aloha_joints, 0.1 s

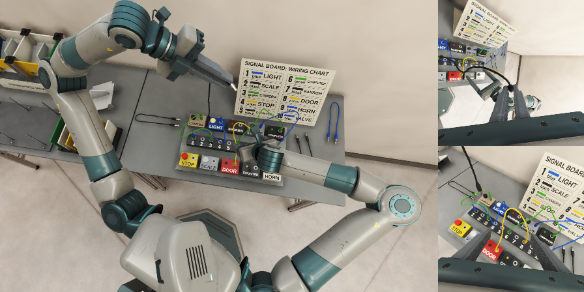R joints 107 28 -92 131 -106 67 -116, 514 28 255, 40 41 -82, 72 -70 0, 100. L joints 129 49 -73 104 -54 75 -71, 494 125 615, 34 -68 -65, 46 -49 74, 13. Torso joints 713. Base. Camera 150 -53 1157, 30 17 -94, 49 -87 0
[2.258, 0.862, -1.279, 1.816, -0.947, 1.316, -1.240, 0.10, 1.862, 0.495, -1.605, 2.291, -1.852, 1.169, -2.023, 0.78, 0.713, 0.000, 0.000, 0.000]

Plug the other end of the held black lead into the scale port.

[2.236, 0.821, -1.267, 1.846, -1.000, 1.242, -1.292, 0.00, 1.863, 0.495, -1.604, 2.291, -1.851, 1.169, -2.024, 0.78, 0.713, 0.000, 0.000, 0.000]
